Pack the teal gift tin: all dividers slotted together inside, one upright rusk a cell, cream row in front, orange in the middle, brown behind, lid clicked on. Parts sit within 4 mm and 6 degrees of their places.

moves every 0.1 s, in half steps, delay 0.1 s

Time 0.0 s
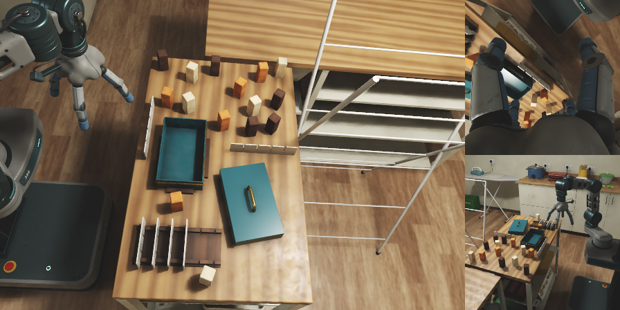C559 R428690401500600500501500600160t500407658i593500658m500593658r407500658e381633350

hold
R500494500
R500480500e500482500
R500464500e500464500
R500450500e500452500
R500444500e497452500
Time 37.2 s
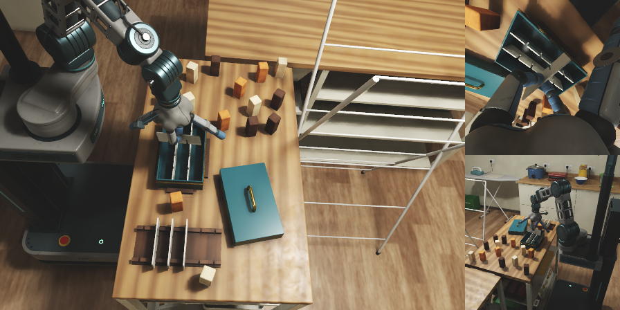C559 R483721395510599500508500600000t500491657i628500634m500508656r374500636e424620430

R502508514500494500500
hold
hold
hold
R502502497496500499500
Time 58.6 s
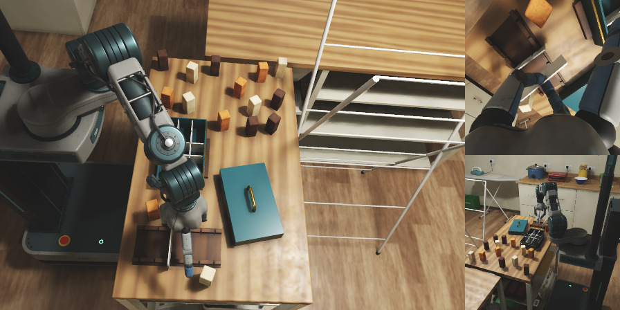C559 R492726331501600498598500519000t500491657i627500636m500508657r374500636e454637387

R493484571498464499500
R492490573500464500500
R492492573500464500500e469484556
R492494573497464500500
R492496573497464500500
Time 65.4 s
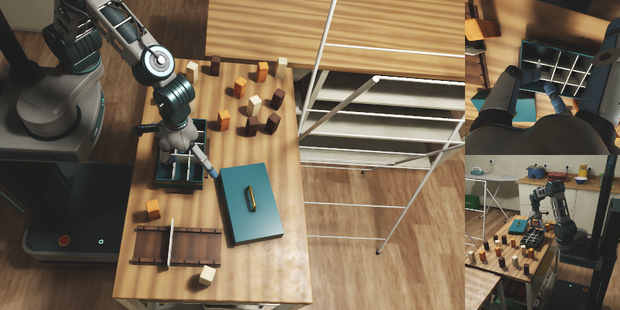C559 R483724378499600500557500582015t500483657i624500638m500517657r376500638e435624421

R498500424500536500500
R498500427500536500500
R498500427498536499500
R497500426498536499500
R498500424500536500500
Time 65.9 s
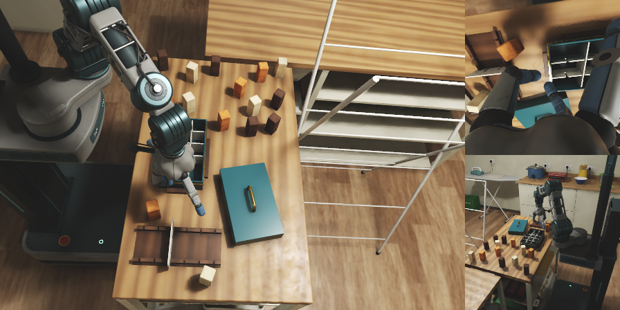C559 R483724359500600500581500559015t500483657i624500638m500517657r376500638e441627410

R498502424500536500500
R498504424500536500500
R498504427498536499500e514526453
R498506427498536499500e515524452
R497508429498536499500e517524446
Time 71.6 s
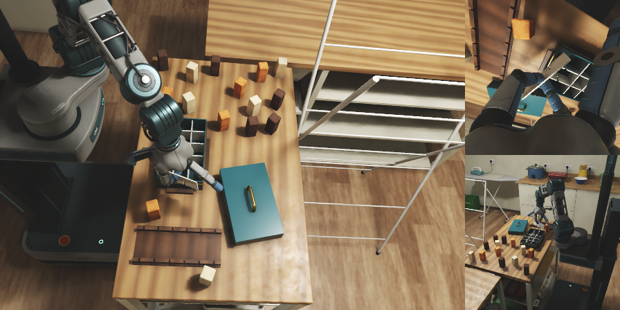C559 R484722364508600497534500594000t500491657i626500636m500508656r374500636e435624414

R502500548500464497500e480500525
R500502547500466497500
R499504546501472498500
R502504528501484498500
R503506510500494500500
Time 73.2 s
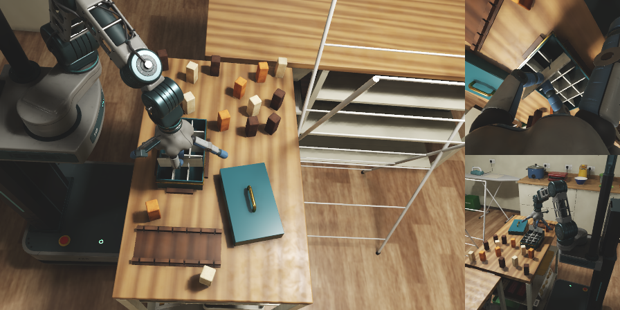C559 R485726378512599497500503600000t500491657i626500636m500508656r374500636e431624421

R496506499501500506500
R504508498501500513500
R508510499500502517500
R510510500499500514500
R507510500500500510500
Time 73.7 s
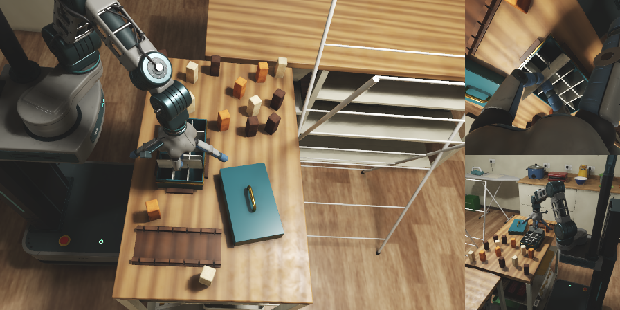C559 R485728378503600497501503600000t500491657i626500636m500508656r374500636e435625420

R504508501
R502504501500500500500
hold
hold
R501500498
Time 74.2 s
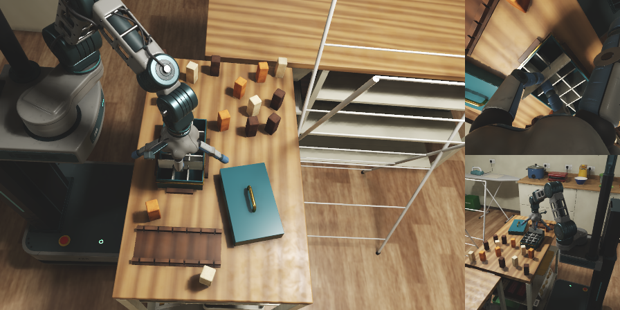C559 R486729378500600497500503600000t500491657i626500636m500508656r374500636e438627419

hold
hold
R502516501
R502532501500502500500
R500544500
R500546500
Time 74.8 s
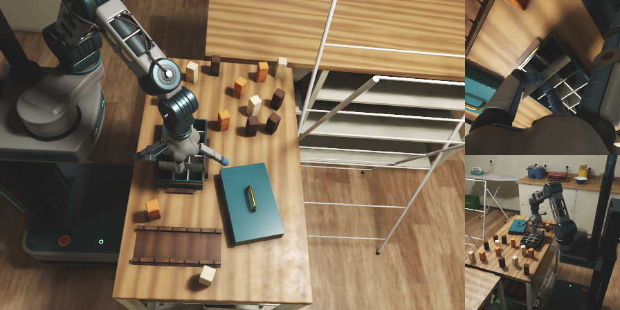C559 R486734378500600497501503600000t500491657i626500636m500508656r374500636e439628418

R499536502
R500522500
R500510500498500499500
hold
hold
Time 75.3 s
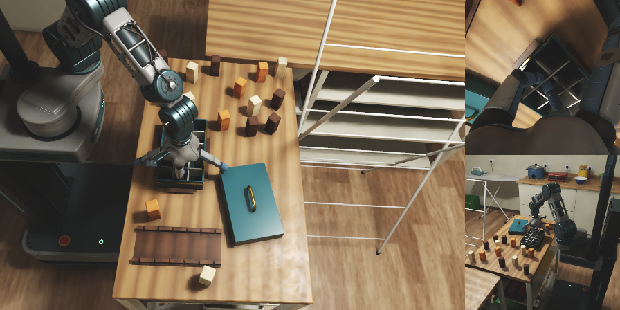C559 R486741378501600496501504600000t500491657i626500636m500508656r374500636e442630415

hold
Rt500501500m500499499
R500498500t500499500m500499500
R500496500t500498500m500502500
R500492500t500496500m500504500
R500472500t500494500i499500501m500507500r501500501
R501448496m500507500
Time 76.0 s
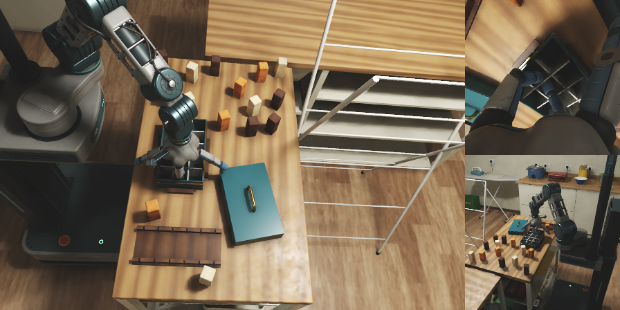C559 R486740378501600496501504600003t500488658i626500636m500510657r374500636e441630416

R507436473500504500500i498500502r502500502
R516440445502508501500
R523456420503512502500
R527474406502512501500e537522445
R527486401503512500500e540530435
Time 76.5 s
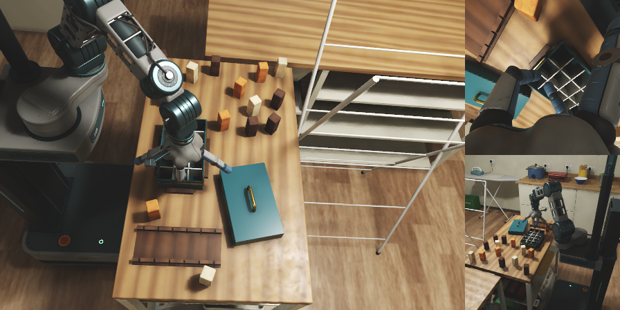C559 R489726368500600497506503600015t500483658i625500638m500517657r375500637e442627414

R527492401503510500500
R528496400500512500500
R530500398500512500500
R528500400501512498500
R528500400501510498500
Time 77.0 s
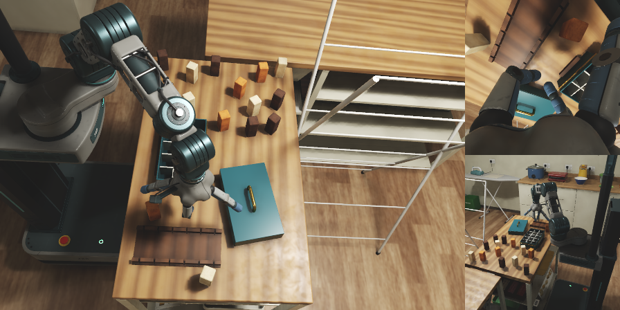C559 R496724342499600498517502599015t500483658i624500638m500517657r376500638e453635396

R528500400501512498500
R528500400500512497500
R527502398500512497500e529544415
R527502401501510498500e528550414
R525504414501508498500
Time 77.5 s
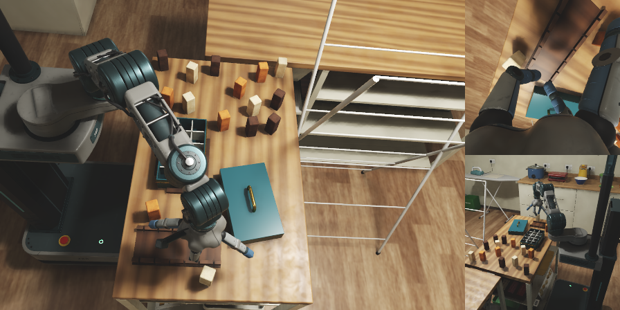C559 R503724316500600500527500596015t500483658i624500638m500517657r376500638e463645374

R520506428498508499500
R511506458
R505504486
hold
hold
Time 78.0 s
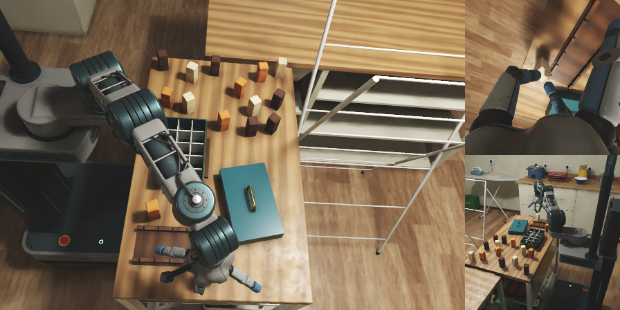C559 R508725301500600500532500595015t500483658i624500638m500517657r376500638e467652360

hold
R504522501501502498500t500494500m500506501
R507542500501504498500t500483500m500517501
R506546499
R503536500m500512500
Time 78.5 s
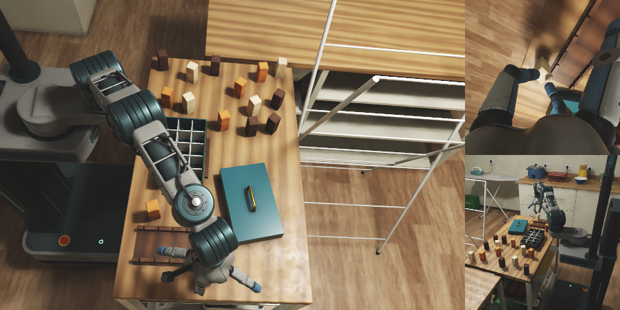C559 R508729301500600500533500594026t500477658i624500638m500522658r376500638e467654359

R500522500
R500512500
hold
hold
hold
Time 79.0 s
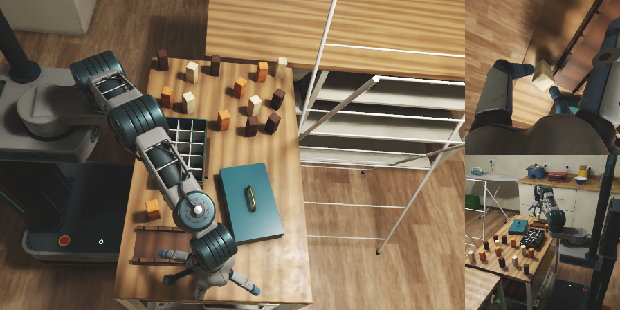C559 R509735301501600500534500594049t500466658i624500638m500534658r376500638e468656359

hold
Rt500510500i502500498m500493500r498500498
hold
Ri502500498m500493500
Rm500494500
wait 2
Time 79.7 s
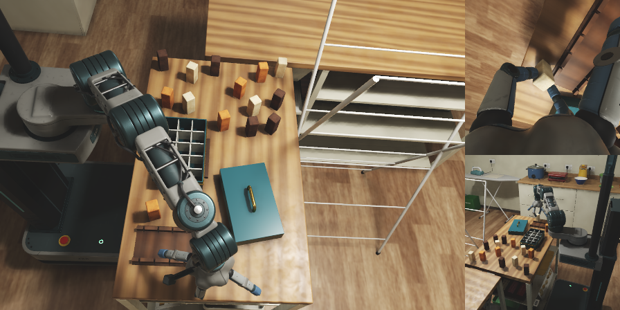C559 R509735301501600500534500594032t500476658i626500636m500527658r374500636e468656359

Rt500501499m500497499
Rm500496499
Rm500495498
Rt500502498m500495497
Rt500503499m500495497
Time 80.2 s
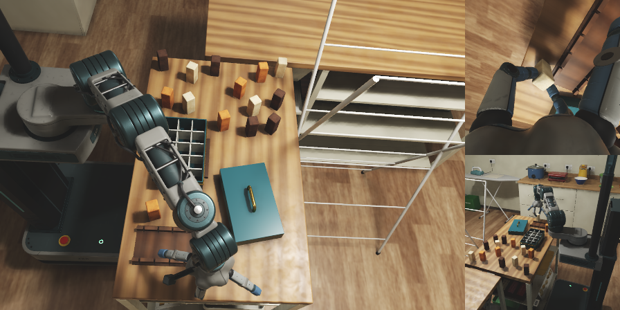C559 R509735301501600500534500594030t500475658i626500636m500524658r374500636e468656359

Rt500504499
hold
R498484503
R497456508500496500500
R488434526500492500500
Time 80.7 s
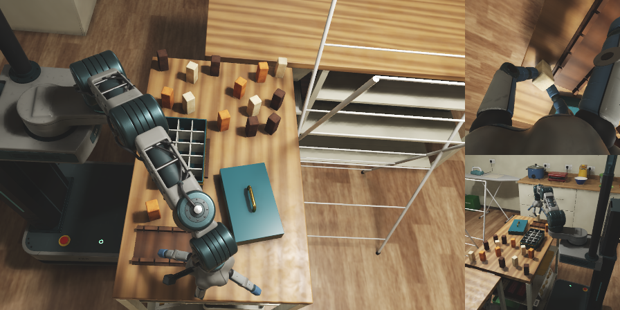C559 R509734301500600500534500594029t500476657i626500636m500524657r374500636e468655359

R474428553500490500500
R461440578500488500500e465446579
R455456593500488500500e460450589
R452474601500486503500
R449484604500486503500
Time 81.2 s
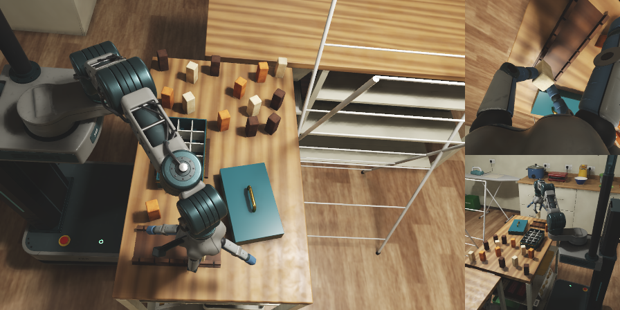C559 R502719316501600500525500597029t500476657i626500636m500524657r374500636e460643375

R448492606502488501500
R448496606502488501500
R449500604500486503500
R449500604500486503500
R449500604502488501500
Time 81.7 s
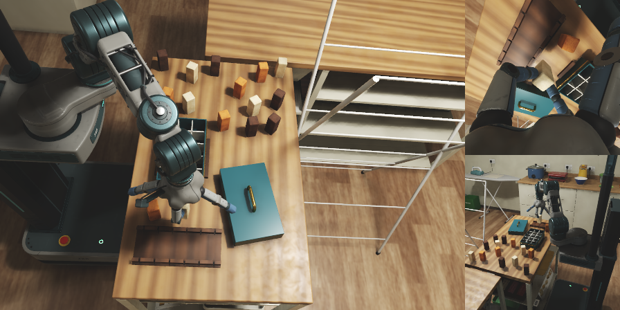C559 R489716343501600500513500599029t500476657i626500636m500524657r374500636e447630399

R449500604502488501500
R453502599502488501500
R459504587500490503500
R471504560500492503500
R487504528
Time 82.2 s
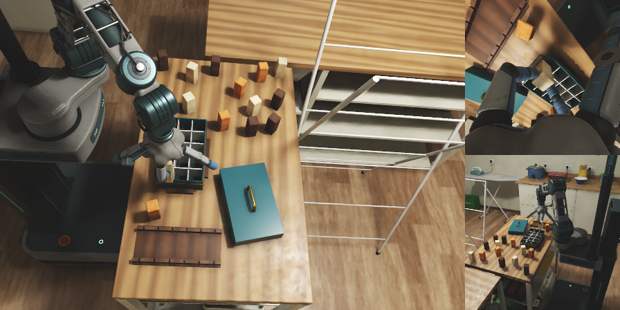C559 R476717369501600500503500600029t500476657i626500636m500524657r374500636e432622418

R498504506
hold
R500500500502500501500
hold
hold
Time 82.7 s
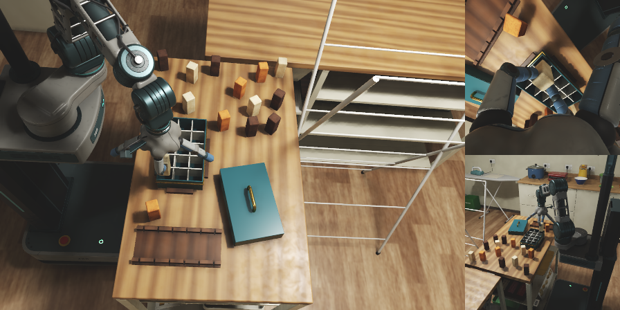C559 R474718372500600500501500600029t500476657i626500636m500524657r374500636e430622420

R502502497502500501500
R504506495
R504518495502500501500e507512487
R501530498
R500544500
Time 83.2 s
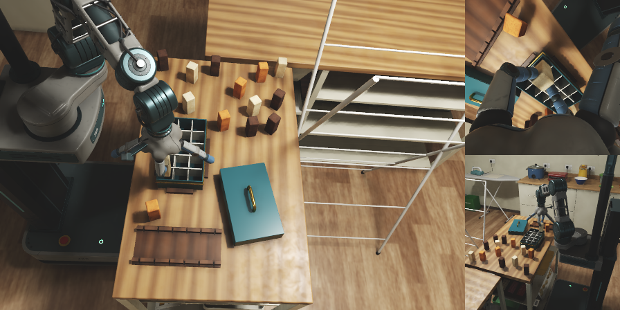C559 R475719372499600501501499600029t500476657i626500636m500524657r374500636e431623419

R500556500
R500556500
R500546500
R500528500
R500514500
